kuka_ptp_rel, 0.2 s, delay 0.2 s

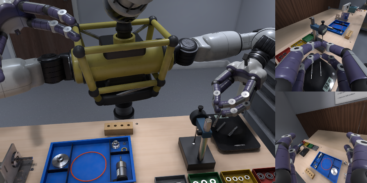R joints 102 71 -23 139 -83 84 -26, 460 -330 448, 86 44 -27, 38 -89 -24, 202, tips 29 -117 235, 29 116 235, -29 116 235, -29 -116 235. L joints 74 94 -50 139 -53 43 -114, 503 285 149, 40 -79 -46, -90 -44 -2, 0, tips 29 11 233, 29 -10 233, -29 -16 235, -29 14 235. Torso joints 354. Camera 1098 -220 686, -80 23 -55, 27 96 0

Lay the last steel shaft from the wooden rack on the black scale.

R: PTP_REL {A1 0.07, A2 -0.01, A3 0.03, A4 0.04, A5 0.04, A6 0.04, A7 0.06}
L: PTP_REL {A1 2.63, A2 1.71, A3 -9.18, A4 -3.14, A5 12.81, A6 -2.13, A7 -17.50}
